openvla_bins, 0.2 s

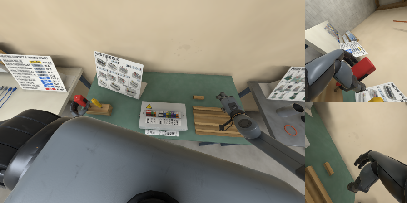R 431 9 640, 30 -5 95, -27 -96 4, 60, tips 17 9 124, 27 85 125, 6 85 125, -13 40 67. L -481 5 693, 6 -91 41, 100 7 1, 69, tips 17 -4 124, 27 -89 125, 6 -89 125, -16 -89 121. Base. Head 17 63. Camera 1627, 0 -46 -89

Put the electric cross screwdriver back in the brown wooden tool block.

128 128 128 128 128 128 159 128 128 128 128 128 128 128 128 128 128 128 128 128 132 126 128 128 128 183 128 128 128 128 128 128 128 128 128 128 128 128 128 128 128 128 128
